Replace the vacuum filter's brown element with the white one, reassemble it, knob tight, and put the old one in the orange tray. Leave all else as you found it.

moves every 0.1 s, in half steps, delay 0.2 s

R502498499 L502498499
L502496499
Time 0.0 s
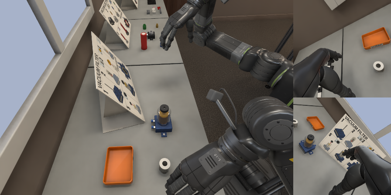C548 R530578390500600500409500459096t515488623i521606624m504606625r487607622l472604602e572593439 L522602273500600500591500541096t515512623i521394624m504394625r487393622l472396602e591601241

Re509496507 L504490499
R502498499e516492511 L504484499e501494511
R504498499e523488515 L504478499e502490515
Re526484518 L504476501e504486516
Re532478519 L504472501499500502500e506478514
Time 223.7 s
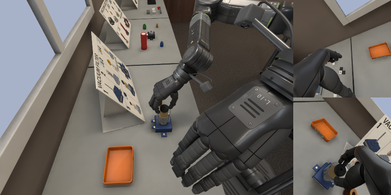C548 R513617340501600500403501476033t515523624i523571626m506571625r490540566l479539560e561557420 L522562273500600500591500541096t515512623i521394624m504394625r487393622l472396602e598564255

R502498499t500504500i500494500m500495500
Rt500502499i500498499m500499499
Rt501516496i499492498m500493497r500500498l500500498
Rt503529490i498487496m500488495r500500497l500500497
Rt503535487i498483495m499484494r500500497
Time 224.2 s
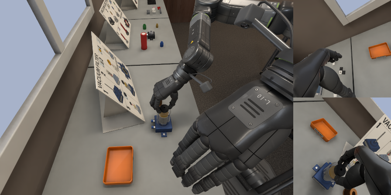C548 R513617339501600500403501476028t515525624i524568625m506567625r490540566l479539560e561557420 L522562273500600500591500541096t515512623i521394624m504394625r487393622l472396602e598564255

Rt503533487i498483494r500500497l501500497
Rt503533487i498482494m500484494r500500497
Rr500500497l501501498
Rr500500497l500500498
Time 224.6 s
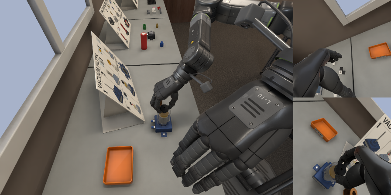C548 R513617339501600500403501476025t515527624i524567625m505566625r490540562l479539556e561557420 L522562273500600500591500541096t515512623i521394624m504394625r487393622l472396602e598564255

hold
Rr500501497l500500498
R502496499499506502500
R502496499499512502500
R501496498500516500500t503534486r499501498l500501499
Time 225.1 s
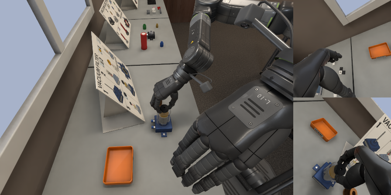C548 R513617340500600500403501477025t516527624i525567625m507566625r491540558l479540553e561557420 L522562273500600500591500541096t515512623i521394624m504394625r487393622l472396602e598564255

R501496498500516500500
hold
Rt506534486r500502499l500501499
R502496501500502500500
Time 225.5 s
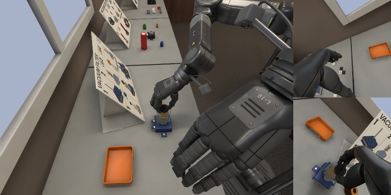C548 R513617339500600500401500487025t513527624i525566625m507566625r490541556l478541552e560557418 L522562273500600500591500541096t515512623i521394624m504394625r487393622l472396602e598564255

hold
hold
R502496499500506500500t508534486e496492493
R502496499500514500500
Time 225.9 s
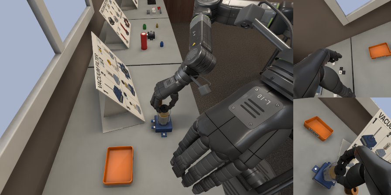C548 R513617339500600500401500488025t513527624i525566625m507566625r490543556l478542551e560557418 L522562273500600500591500541096t515512623i521394624m504394625r487393622l472396602e598564255

R502496499500518500500
R500496500499516502500
R502496501499510502500t510534486m498483493
hold
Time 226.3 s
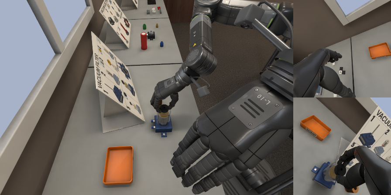C548 R513617339500600500400500497024t512527624i525566625m507567625r490543556l478542551e559556416 L522562273500600500591500541096t515512623i521394624m504394625r487393622l472396602e598564255

Rt512534485i496483494
hold
Rt510526491i497487496m500487495
Rt503509498i499496499m500495498
Rt500499500i500501500m500501500
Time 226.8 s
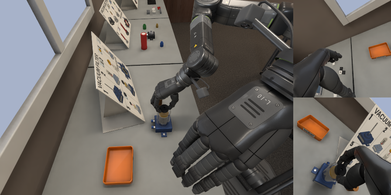C548 R513617339500600500400500499025t511526624i525566625m506567625r490543556l478542551e558556416 L522562273500600500591500541096t515512623i521394624m504394625r487393622l472396602e598564255

Rt500499500i500501500
Rt500499500i500502500m500502500
Rt500499500i500502500m500502500
Rt501495500i500505500m500506500r500499501l500499501
Rt503489500i499510500m500510500r500499502
Rr500498506l501498505
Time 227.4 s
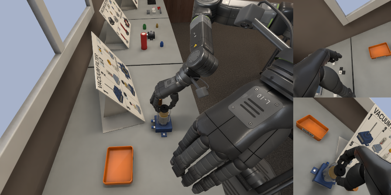C548 R513617340500600500400500500031t511523624i526569625m506570625r490543556l478542551e558556416 L522562273500600500591500541096t515512623i521394624m504394625r487393622l472396602e598564255

Rt502495500i498506500r500499504l501499504
Rt501499500i499502500r500499507l501498504
Rl501499503
R502496499t501499500i500502500m500502500r500499504
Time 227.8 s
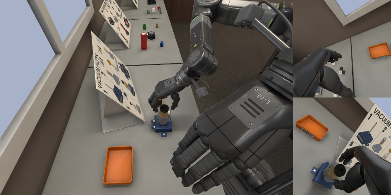C548 R513617340500600500400500500050t514514624i524579625m506579625r490541561l479540555e558556416 L522562273500600500591500541096t515512623i521394624m504394625r487393622l472396602e598564255

R502484499500496500500t501497500i500503500m500503500l500500502
R502470499500494500500
R502462499500492500500
R502462501500490500500l500501501
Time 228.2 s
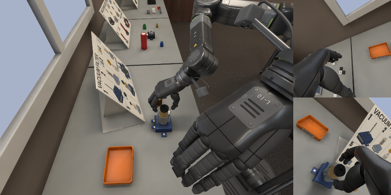C548 R513615339500600500400500498054t515512624i524581625m506581625r490540566l479538559e559555417 L522562273500600500591500541096t515512623i521394624m504394625r487393622l472396602e598564255

R502476501
hold
hold
R497500532502488501500
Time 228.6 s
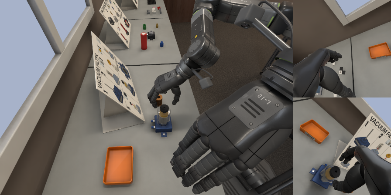C548 R513610340500600500400500493056t515511624i524582625m506582625r490540566l479539560e560554418 L522562273500600500591500541096t515512623i521394624m504394625r487393622l472396602e598564255

R494504565502474501500
R494508581500470500500
R496510574498470499500
R497512562500472500500
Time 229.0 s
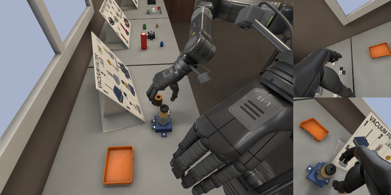C548 R512611350500600500402500479056t515511624i524582625m506582625r490540566l479539560e567555429 L522562273500600500591500541096t515512623i521394624m504394625r487393622l472396602e598564255

R498514553500474500500
R499524548500476500500
R500534546500476500500
R500548544500476500500e527504524
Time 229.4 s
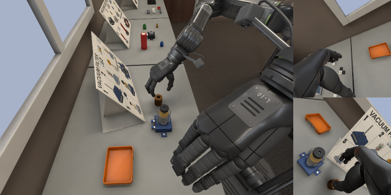C548 R511615362500600500408500460056t515511624i524582625m506582625r490540566l479539560e575557438 L522562273500600500591500541096t515512623i521394624m504394625r487393622l472396602e598564255

R500552537499478502500e519502516
R500554529500482500500
R501550519500488500500t500501500i500499500
R502542509
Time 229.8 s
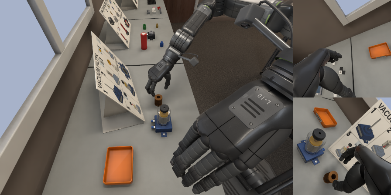C548 R510626371500600500416500446056t515511624i524582625m506582625r490540566l479539560e580558442 L522562273500600500591500541096t515512623i521394624m504394625r487393622l472396602e598564255

R504534501
R502526499
R502524499
R502520499
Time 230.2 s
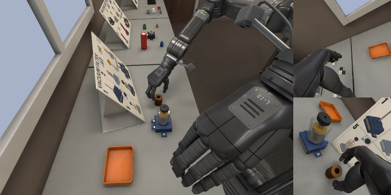C548 R510634372500600500417500444055t515512624i524581625m506582625r490540566l479539560e579560441 L522562273500600500591500541096t515512623i521394624m504394625r487393622l472396602e598564255

R504516499
R504508501
hold
R502498499
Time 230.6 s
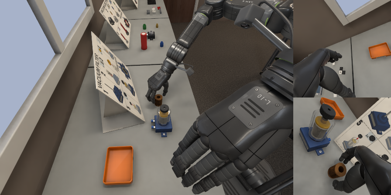C548 R510638372500600500417500444055t515512624i524581625m506582625r490540566l479539560e578561441 L522562273500600500591500541096t515512623i521394624m504394625r487393622l472396602e598564255

hold
Rt500503500i500497500m500497500
R501496498t500505500i500495500m500495500
R501496496t500505500i500495500m500495500
Rt500504500i500495500m500495500
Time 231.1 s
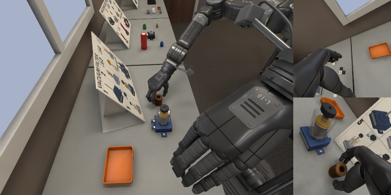C548 R510638372500600500417500444048t515515624i524577625m506578625r490540566l479539560e578561440 L522562273500600500591500541096t515512623i521394624m504394625r487393622l472396602e598564255

Rt500504500i500495500m500495500
Rt500504500i500495500m500495500
Rt500504500i500495500m500495500
Rt500504500i500495500m500495500
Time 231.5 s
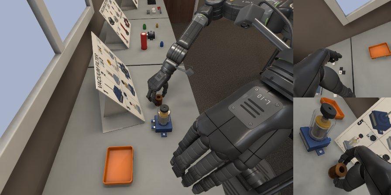C548 R510638372500600500417500444038t515519624i524572625m506573625r490540566l479539560e578561440 L522562273500600500591500541096t515512623i521394624m504394625r487393622l472396602e598564255

Rt500504500i500495500m500495500
Rt500499500i499500500m500495500
Rt500503499i499498499m500498499
Rt500511498i499495498m500497498r500501498l500500498
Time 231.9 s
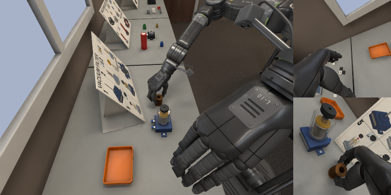C548 R510638371500600500417500444033t515520625i524569626m506568626r490540566l479539560e578561440 L522562273500600500591500541096t515512623i521394624m504394625r487393622l472396602e598564255

Rt501515497i500493498m500496498r500500497l501500497
Rt501513498i500494499r500500497
Rr500500497l501501497
Rr500500497
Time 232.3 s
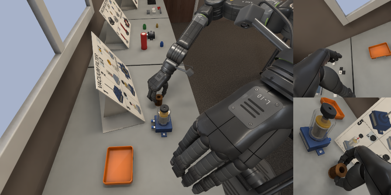C548 R510638372500600500417500444031t515522624i524568625m506568625r490540563l479539557e578561440 L522562273500600500591500541096t515512623i521394624m504394625r487393622l472396602e598564255

Ri499493499r500500497l500500498
Rr500500497l500500498
hold
R502494499m500495498r500501497l500501498
